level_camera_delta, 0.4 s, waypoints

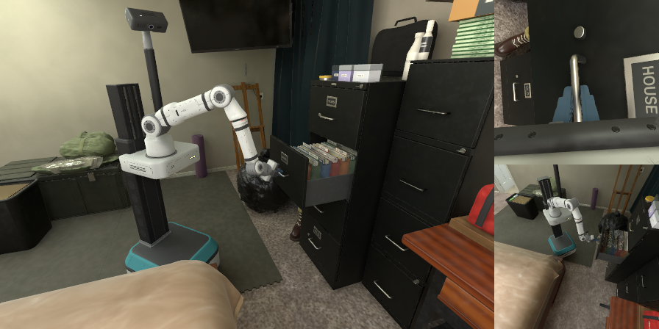R 171 547 1195, 65 43 63, 44 -89 14, 11. Camera 655, -1 38 92, 100 3 0

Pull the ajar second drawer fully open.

R376501463501499501490
